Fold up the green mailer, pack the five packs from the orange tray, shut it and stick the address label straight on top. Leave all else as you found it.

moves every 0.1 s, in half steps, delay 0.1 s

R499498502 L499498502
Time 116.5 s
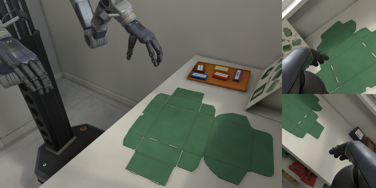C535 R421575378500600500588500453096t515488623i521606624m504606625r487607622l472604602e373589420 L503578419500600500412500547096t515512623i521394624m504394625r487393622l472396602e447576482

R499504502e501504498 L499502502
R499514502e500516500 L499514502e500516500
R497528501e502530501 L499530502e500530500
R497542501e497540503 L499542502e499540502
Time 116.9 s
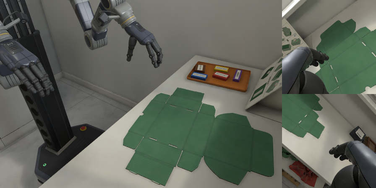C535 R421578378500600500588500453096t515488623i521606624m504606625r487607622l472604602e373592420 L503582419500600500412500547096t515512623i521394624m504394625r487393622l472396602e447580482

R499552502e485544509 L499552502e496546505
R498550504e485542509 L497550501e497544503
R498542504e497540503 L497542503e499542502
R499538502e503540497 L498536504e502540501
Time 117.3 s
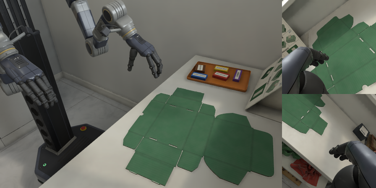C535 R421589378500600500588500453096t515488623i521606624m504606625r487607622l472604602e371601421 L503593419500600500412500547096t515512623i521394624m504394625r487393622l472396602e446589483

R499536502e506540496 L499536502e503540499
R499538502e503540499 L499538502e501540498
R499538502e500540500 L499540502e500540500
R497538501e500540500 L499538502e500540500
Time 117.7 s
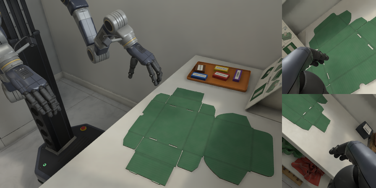C535 R421598378500600500588500453096t515488623i521606624m504606625r487607622l472604602e371610421 L503601419500600500412500547096t515512623i521394624m504394625r487393622l472396602e447598483

R497538501e503540499 L497536501e501538498
R499530502e513540490 L497530501e504536495
R499516502e522532485 L499516502e507526494
hold
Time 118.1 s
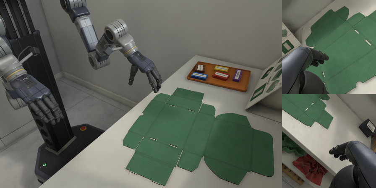C535 R421604378500600500588500453096t515488623i521606624m504606625r487607622l472604602e373618420 L503608419500600500412500547096t515512623i521394624m504394625r487393622l472396602e447606482

hold
hold
hold
hold
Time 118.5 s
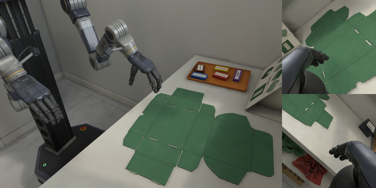C535 R421604378500600500588500453096t515488623i521606624m504606625r487607622l472604602e374618419 L503608419500600500412500547096t515512623i521394624m504394625r487393622l472396602e447606482

B501504497
R499500502 B504515490
B508530481
B511543473
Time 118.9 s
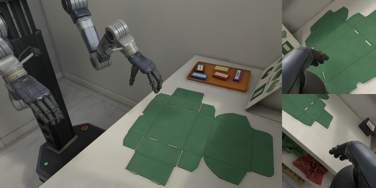C535 R422605381500600501587500450096t515488623i521606624m504606625r487607622l472604602e376618424 L504607419500600501413500550096t515512623i521394624m504394625r487393622l472396602e452606485

B513551468
B514552467
B513546470
B509535477
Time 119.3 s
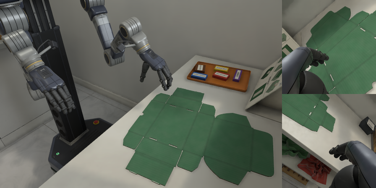C535 R430604395500600500581500442096t515488623i521606624m504606625r487607622l472604602e387618441 L516608425499600500418500558096t515512623i521394624m504394625r487393622l472396602e468606494

B505520487
hold
hold
hold
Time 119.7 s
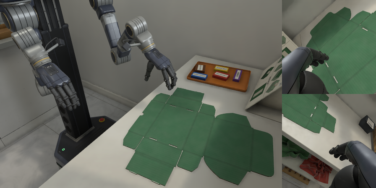C535 R431604397500600500580500440096t515488623i521606624m504606625r487607622l472604602e390618445 L518608425500600500420500560096t515512623i521394624m504394625r487393622l472396602e472606496

hold
hold
hold
hold
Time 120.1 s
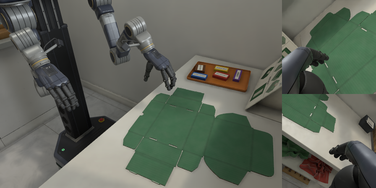C535 R431604397500600500580500440096t515488623i521606624m504606625r487607622l472604602e390618444 L518608425500600500420500560096t515512623i521394624m504394625r487393622l472396602e472606496

hold
R538500482500498500500 L522498509502498501500
R582500461501496503500 L544496519501494503500
R598500453503494503500 L557496524500494504500
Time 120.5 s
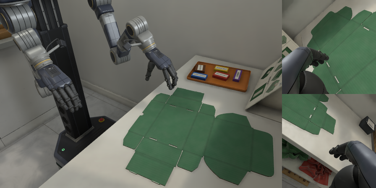C535 R439604392499600501581501441096t515488623i521606624m504606625r487607622l472604602e396617439 L522607427499600501419499558096t515512623i521394624m504394625r487393622l472396602e474605495

R593498450501494503500 L557498524503494503500
R588496451499494502500 L553494523501494503500
R588496453499494502500 L552494522501494503500
R586500452501496503500 L553494523501494503500
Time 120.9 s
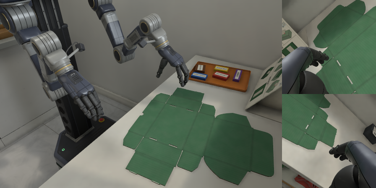C535 R459604381496600502584504445096t515488623i521606624m504606625r487607622l472604602e410612429 L534607431496600502416495554096t515512623i521394624m504394625r487393622l472396602e479602494

R587502450502496501500 L552496522503494503500
R588500451500494500500 L552496522503492503500
R588498451499494502500 L553498525501492503500
R588498451499496502500 L552504522502494501500
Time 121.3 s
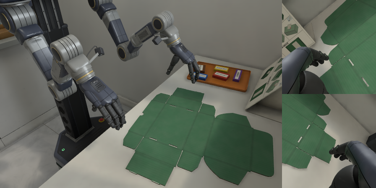C535 R478605370494600503586507449096t515488623i521606624m504606625r487607622l472604602e421605420 L546606436493600504414492550096t515512623i521394624m504394625r487393622l472396602e484599494

R589498453500496500500 L550514521502494501500
R591498454502494501500 L545522517501494503500
R592502452502494501500 L539528515501496503500
R590514451500496500500 L530536511
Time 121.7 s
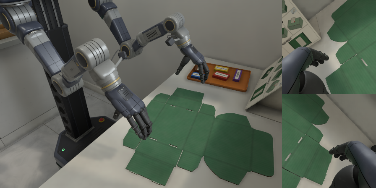C535 R498605359491599505587510452096t515488623i521606624m504606625r487607622l472604602e432592412 L556611440491599505412490546096t515512623i521394624m504394625r487393622l472396602e488596495

R584528455500496500500 L522544505500498500500
R567554465500496500500 L514548502
R548578475 L510550502
R530594487 L506554501
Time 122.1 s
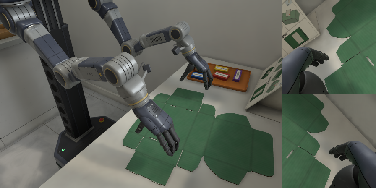C535 R514616351489599506588512455096t515488623i521606624m504606625r487607622l472604602e438582407 L560622440490599505412489546096t515512623i521394624m504394625r487393622l472396602e488598496

R515592496 L503550499
R504560502 L500530500
R499522502
R497502501
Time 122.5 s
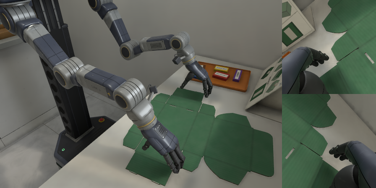C535 R516629351490599505589511455096t515488623i521606624m504606625r487607622l472604602e437582407 L561629440490599505412489546096t515512623i521394624m504394625r487393622l472396602e486600498

hold
hold
hold
R497498503
hold
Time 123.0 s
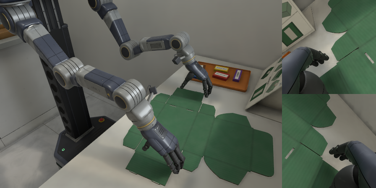C535 R516629351491599505588511455096t515488623i521606624m504606625r487607622l472604602e437583407 L561629440491599505412489546096t515512623i521394624m504394625r487393622l472396602e486600498

R497496503
hold
hold
L497498501
R497510501 L497510503500498500500
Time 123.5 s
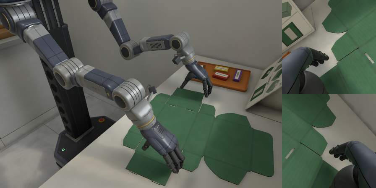C535 R516629351491599505588511455096t515488623i521606624m504606625r487607622l472604602e437583407 L561629440491599505412489546096t515512623i521394624m504394625r487393622l472396602e486600498

R497532501 L497530503
R498540504 L497540503
R498532506 L497534501
R495520513 L490522498
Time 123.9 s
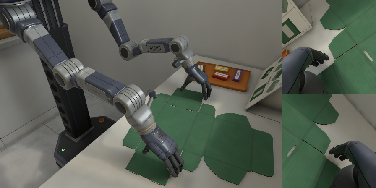C535 R516635351491599505588511455096t515488623i521606624m504606625r487607622l472604602e436584408 L561635440490599505411489545096t515512623i521394624m504394625r487393622l472396602e485601499

R488510523 L476510496
R479508534 L467508501501502503500
R466508540501502503500m501497501 L468508515501504503500
R456508542503504503500 L467506525501506503500m501504501
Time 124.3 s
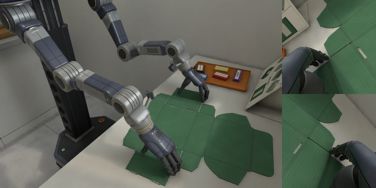C535 R513636355492600504588509454096t515488623i521607624m503609624r487607622l472604602e432593413 L557636440492600504411491545096t515512623i521394624m504390624r487393622l472396602e481604501

R452506542503504503500m501496501 L467506532503506503500m501505501
R452506542503506503500m501495502 L470506531503506503500
R452506541m501494502 L470504529503506503500m500505502
R452506541502504505500i500499501 L468504530502506505500i500502501m500505502
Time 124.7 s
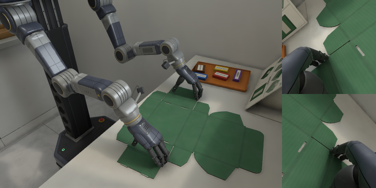C535 R504636364493600504586508450096t515488623i521606624m504609625r487607622l472604602e424603420 L551636446493600505413492549096t515512623i521393624m505392624r487393622l472396602e476609506

R452506541502506505500m500494501 L468506530500506504500
R452508542505506504500 L468508530501506503500m500506501
R454506541505506504500m500496501 L468508530503506503500
R455506539i500502499 L470508531502506505500m499506501
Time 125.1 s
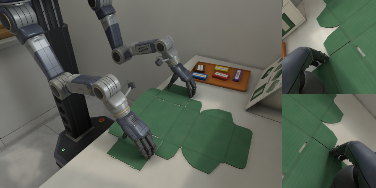C535 R494636372493600504584508447096t515488623i521604625m504605625r487607622l472604602e417609427 L545636451493600504415492553096t515512623i521395624m505393625r487393622l472396602e471612511

R454510541504504506500 L469506532502506505500
R454510541503506503500 L469506532503506503500i501500500
R452510541503506503500 L470506531503506503500
R451508538503506503500i500504498m500499500 L470506531502506505500
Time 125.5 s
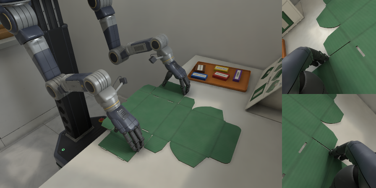C535 R485636380493600504582508444096t515488623i521602625m504604626r487607622l472604602e408614433 L539636457493600505418492556096t515512623i521395624m504394625r487393622l472396602e466615516

R451504538505506504500i500505498 L469506532502506505500i500499500
R459506530504504506500i501506498 L474508526
R478506517i501507498m500498501 L486508513
Ri501506498 Lm500504501
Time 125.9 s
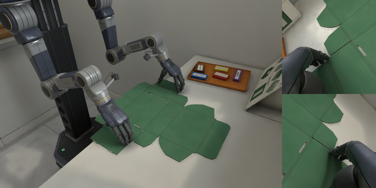C535 R477636386493600504580508441096t515488623i521604625m504606625r487607622l472604602e401616438 L534636462493600505420492559096t515512623i521394624m504394625r487393622l472396602e462616519

Ri500501500
Ri500498501
R499494497t500508501i499489502m500498501r500492500l500494503 L497500503
R502472490504498502500t500512502i500487502r500488500l500491505 L501488503
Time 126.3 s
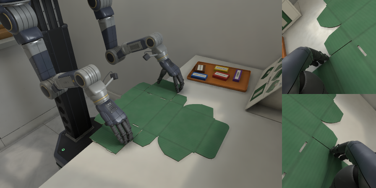C535 R477636386493600505580508441096t515488623i521607624m504607625r487607622l472604602e402616437 L534636463493600505420492559096t515512623i521395624m504394625r487393622l472396602e462616519

R509460484502490496500t500513501i500488501m500499500r500488500 L506478501
R514466487501480487500t500505500i500493499r500490500l501494503 L511470500m500499500
R513478490501472483500t500503500i500500499m500501500r500495500l501498501 L500470496500500500500m500497499
R514486493501470483500t500503500i500497500r500497500l501497501 L482478481499500497500
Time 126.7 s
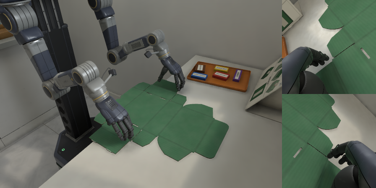C535 R480629384498600505586505450083t515501625i521592626m504605625r488592622l472595607e405615434 L536631462492599506420490559096t515512623i521395625m504397626r487393622l472396602e466615516

R515490491501470483500t500509500m500497500r500503500l500501500 L469484471498500495500m500498499
R515492491502470481500t500502500m500497500r500499500l500498501 L467484466498500495500
R513490490500470480500t500501500m500489500 L465484465497500497500m500499500
R512490492500470480500t500498500m500488500 L464486467497500497500
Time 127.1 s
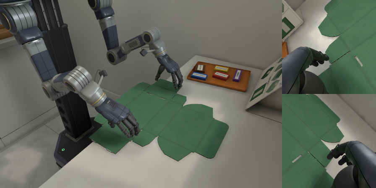C535 R484627382510599507595493471076t515506625i521590626m504603625r488592622l473593608e406614432 L529628456495600504420493559096t515512623i521395625m504394625r487393622l472396602e464615516

R514490493502470481500m500488500 L461488468497500497500
R516488494502472481500t500509500i500496500m500501500 L461488468497500497500
R516488494500472480500t501523498i500488499m500499500 L462488466495500496500
R516490494500470480500t500503500i500499500m500498500 L461490468495500496500
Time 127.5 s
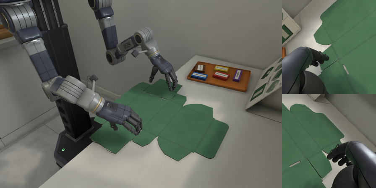C535 R488625380522597510597479493067t515509625i521588626m504594626r488590622l473592608e408613427 L522625449497600502419497559096t515512623i521395625m504393625r487393622l472396602e462615515

R515490491499470482500t500491500i500504500m500495500 L461490468497500497500
R517488492499470482500 L462488466497500497500
R517488492502470481500 L464490467498500495500
R517490492502470481500 L464494467498500495500
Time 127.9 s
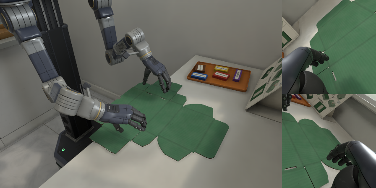C535 R492623378532593516593465515068t515506625i521589626m504590626r488590622l473592608e412609421 L514623441501600500419501559096t515512623i521395625m504393625r487393622l472396602e461615514

R515490491499472482500 L463498469497500497500
R514492493499472482500 L463500469497500497500
R517496492500470480500 L471512477497500497500
R518498493502470481500 L485532489
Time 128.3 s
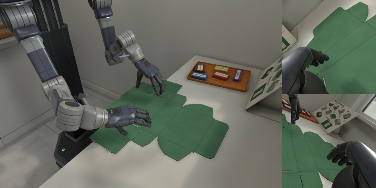C535 R496621376540588524581453535070t515504625i521589626m504590626r488590622l473592608e417603413 L506623434504600498419504559096t515512623i521395625m504393625r487393622l472396602e460615513

R516514494500474485500 L494546499
R513542499499480487500 L495550502
R509546504499488491500 L495540502
R503522503
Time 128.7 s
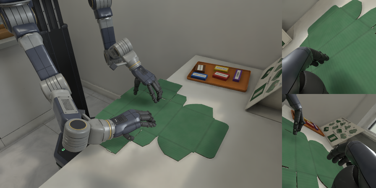C535 R499627375545583533568444548070t515504625i521589626m504590626r488590622l473592608e420597406 L504633433504600498419505559096t515512623i521395625m504393625r487393622l472396602e457617517

L499502502
hold
hold
R499500502500498500500
